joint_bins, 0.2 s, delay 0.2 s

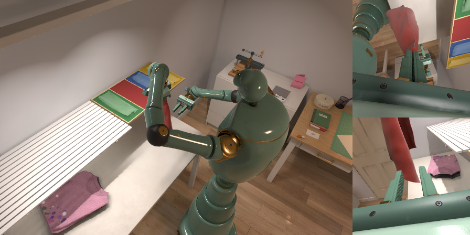R joints 36 33 -47 96 139 -59 -59, 428 -13 1240, 0 99 -10, 100 0 0, 30. L joints 122 45 -90 98 159 -113 157, 409 169 1476, 5 -29 -96, 87 -45 18, 2. Torso joints 570. Base. Camera -143 954 2302, 36 -61 -70, -82 -57 8

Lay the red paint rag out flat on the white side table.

144 106 123 96 141 103 127 70 128 128 128 127 128 128 128 1 128 128 128 128
